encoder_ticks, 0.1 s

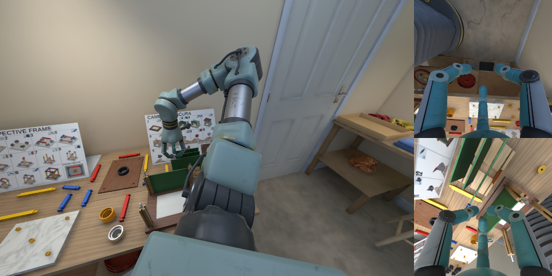R joints 19 120 -40 119 -92 70 55, 270 -534 194, 3 -1 -100, -44 90 -2, 18, tips 0 -17 146, 14 8 146, -15 8 146. L joints 86 38 -79 106 -133 122 86, 482 171 182, 0 0 -100, 50 87 0, 49, tips 0 33 147, 28 -16 146, -28 -16 147. Torso joints 328. Base. Head -80 35. Camera 40 -88 620, 14 -81 -57, -98 -17 0
2266,3412,1588,3406,997,2844,2669,18,0,-17,146,14,8,146,-15,8,146,3028,2475,1147,3253,534,3441,3026,49,0,33,147,28,-16,146,-28,-16,147,328,0,0,2048,1138,2446

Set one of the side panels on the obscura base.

2279,3398,1506,3268,1044,2842,2497,13,0,-18,147,16,9,147,-16,9,147,3028,2476,1147,3254,534,3441,3026,49,0,34,147,28,-16,146,-28,-16,146,328,0,0,2048,1139,2446
